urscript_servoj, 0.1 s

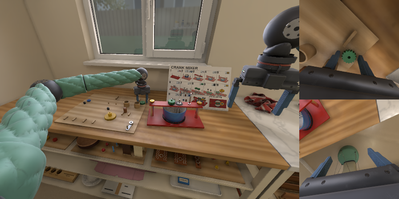R joints 114 49 -85 125 -64 99 -101, 556 -147 261, 0 0 -100, 0 -100 0, 110. L joints 92 54 -91 93 91 -90 -105, 841 371 22, 0 0 -100, 59 -80 0, 55. Torso joints 501. Base. Camera 147 35 458, 82 33 -48, 37 -93 0
servoj([1.9889, 0.8477, -1.4866, 2.1833, -1.1186, 1.7279, -1.7584]) # right
rq_move(0) # right
servoj([1.6106, 0.9367, -1.5937, 1.6180, 1.5920, -1.5721, -1.8253]) # left
rq_move(127) # left
set_torso([0.501])
set_base([0.000, 0.000, 0.0000])

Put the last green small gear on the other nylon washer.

rq_move(164) # left
